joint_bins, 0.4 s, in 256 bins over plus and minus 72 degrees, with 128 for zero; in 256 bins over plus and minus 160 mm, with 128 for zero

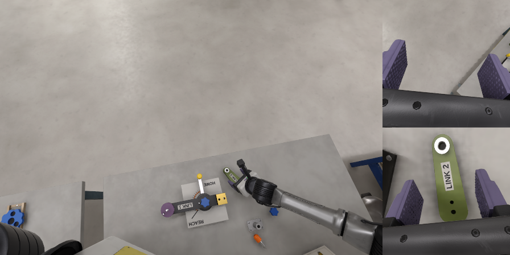R joints 49 42 -111 101 -155 30 32, 356 -154 67, 22 40 -89, 88 -48 0, 69. L joints 71 118 -25 126 -58 69 -7, 282 450 787, 76 -19 -62, -40 -89 -21, 94. Torso joints 625. Base. Head 20 69. Camera 212 19 898, 34 12 -93, 34 -94 0

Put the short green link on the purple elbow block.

120 124 134 117 129 124 122 112 128 128 128 128 128 128 128 255 128 128 128 128 128 128
